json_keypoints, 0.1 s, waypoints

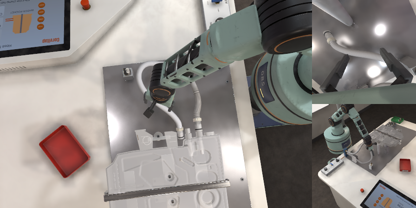R 572 38 89, 9 17 -98, 90 -44 0, 80. Camera 586 158 1056, -1 -13 -99, -99 12 -1
{"arm": {"points": [561.8, 17.5, 206.9, 527.3, 60.4, 89.1, 617.1, 16.5, 89.3]}}

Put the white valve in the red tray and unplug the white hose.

{"arm": {"points": [555.6, -4.1, 233.5, 553.1, 38.1, 116.9, 603.5, 0.7, 119.2]}}
